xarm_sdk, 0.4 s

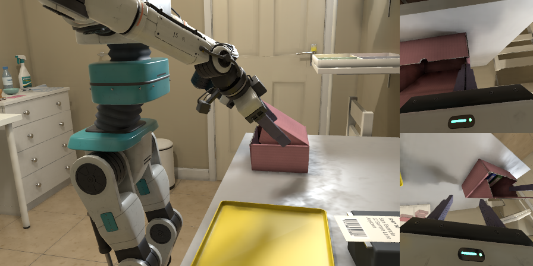R 494 -184 140, 50 53 -68, -36 84 40, 82. L 460 103 99, 85 -1 -53, 0 100 -2, 2. Base. Camera 508 -1043 361, -23 94 -26, 97 23 -4
right.set_servo_cartesian([494.0, -184.4, 139.8, 149.6, 38.0, -176.8])
right.set_gripper_position(543)
left.set_servo_cartesian([459.8, 102.8, 98.5, -177.9, 57.8, -178.4])
left.set_gripper_position(11)
base.move(0.0, 0.0, 0.0)

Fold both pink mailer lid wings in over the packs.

right.set_servo_cartesian([516.5, -187.8, 139.4, 146.0, 38.2, -171.8])
left.set_servo_cartesian([459.7, 103.0, 98.4, -177.4, 57.9, -178.0])
left.set_gripper_position(0)
base.move(0.0, 0.1, 0.0)
